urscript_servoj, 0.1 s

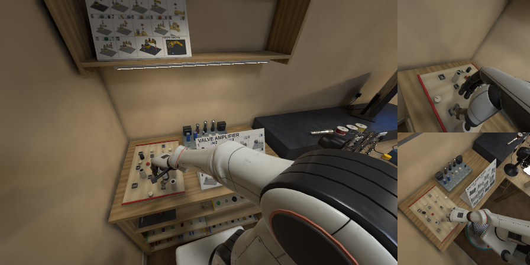R joints -18 -9 140 52 16 -60, 477 215 927, 2 15 -99, 89 44 9, 36, tips 21 37 177, 34 95 179, 9 95 178, -14 57 94, -30 55 85. Torso joints 465. Base. Camera 24 134 1545, 77 -21 -61, -27 -96 0
servoj([-0.3159, -0.1616, 2.4476, 0.9007, 0.2746, -1.0556])
rq_move(187)
set_thumb([0.021, 0.037, 0.177])
set_index([0.034, 0.095, 0.179])
set_middle([0.009, 0.095, 0.178])
set_ring([-0.014, 0.057, 0.094])
set_little([-0.030, 0.055, 0.085])
set_torso([0.465])
set_base([0.000, 0.000, 0.0000])

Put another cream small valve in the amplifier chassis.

servoj([-0.3150, -0.1340, 2.4605, 1.0591, 0.2515, -1.2069])
